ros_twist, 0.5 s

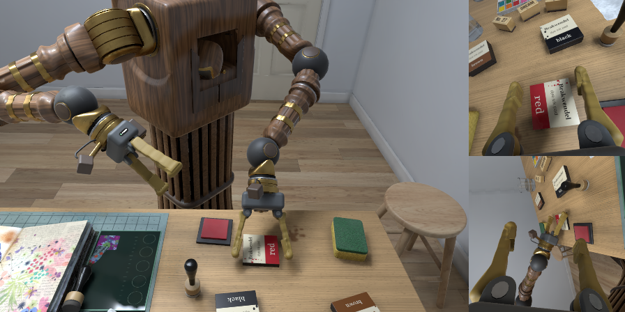R 365 -349 944, 80 31 -52, -57 10 -81, 100. L 522 -244 782, 52 -56 -65, -73 -68 0, 92. Camera 777 -611 1339, -55 60 -58, 72 70 3

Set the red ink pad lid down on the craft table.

right_twist: {linear: {x: 0.000, y: 0.000, z: 0.000}, angular: {x: 0.00, y: 0.00, z: 0.00}}
right_gripper: {position: 0.100}
left_twist: {linear: {x: -0.049, y: 0.055, z: 0.123}, angular: {x: -0.01, y: -0.01, z: 0.00}}
left_gripper: {position: 0.092}
